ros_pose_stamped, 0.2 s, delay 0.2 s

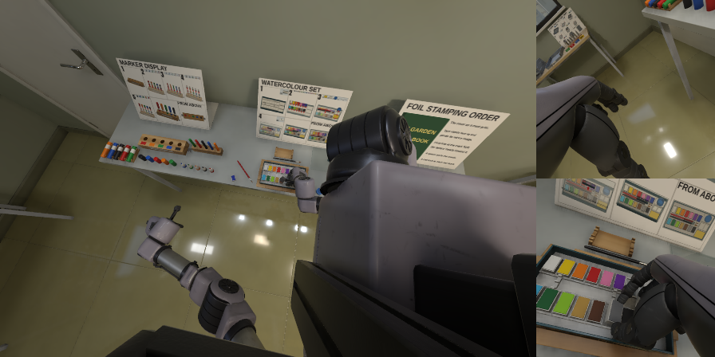R 121 -337 37, 29 12 -95, -18 -97 -18, 14, tips 14 26 124, 22 65 125, 5 45 62, -12 43 56, -28 39 51. L 622 -23 60, 0 0 -100, -100 0 0, 96, tips 15 12 123, 26 -105 124, 5 -106 125, -16 -106 122, -40 -102 103. Base. Camera 170 -51 888, 6 -31 -95, -98 -19 0
right_pose: {position: {x: 0.1209, y: -0.3369, z: 0.0370}, orientation: {x: -0.982, y: 0.103, z: -0.141, w: 0.076}}
right_gripper: {position: 0.0138}
right_thumb: {thumb_x: 0.0142, thumb_y: 0.0263, thumb_z: 0.1243}
right_index: {index_x: 0.0221, index_y: 0.0655, index_z: 0.1255}
right_middle: {middle_x: 0.0050, middle_y: 0.0449, middle_z: 0.0623}
right_ring: {ring_x: -0.0118, ring_y: 0.0427, ring_z: 0.0557}
right_little: {little_x: -0.0276, little_y: 0.0394, little_z: 0.0513}
left_pose: {position: {x: 0.6221, y: -0.0233, z: 0.0597}, orientation: {x: -0.707, y: 0.707, z: 0.000, w: 0.000}}
left_gripper: {position: 0.0960}
left_thumb: {thumb_x: 0.0150, thumb_y: 0.0120, thumb_z: 0.1231}
left_index: {index_x: 0.0259, index_y: -0.1054, index_z: 0.1244}
left_middle: {middle_x: 0.0050, middle_y: -0.1062, middle_z: 0.1253}
left_ring: {ring_x: -0.0161, ring_y: -0.1063, ring_z: 0.1217}
left_little: {little_x: -0.0397, little_y: -0.1020, little_z: 0.1032}
base: {forward: 0.0000, left: 0.0000, turn_left: 0.000}

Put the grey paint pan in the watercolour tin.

right_pose: {position: {x: 0.1208, y: -0.3367, z: 0.0258}, orientation: {x: -0.977, y: 0.106, z: -0.166, w: 0.078}}
right_gripper: {position: 0.0000}
right_thumb: {thumb_x: 0.0160, thumb_y: 0.0392, thumb_z: 0.1213}
right_index: {index_x: 0.0212, index_y: 0.0533, index_z: 0.1220}
right_middle: {middle_x: 0.0050, middle_y: 0.0449, middle_z: 0.0622}
right_ring: {ring_x: -0.0116, ring_y: 0.0427, ring_z: 0.0556}
right_little: {little_x: -0.0274, little_y: 0.0395, little_z: 0.0513}
left_pose: {position: {x: 0.6221, y: -0.0235, z: 0.0598}, orientation: {x: -0.707, y: 0.707, z: 0.000, w: 0.000}}
base: {forward: 0.0000, left: 0.0001, turn_left: 0.000}
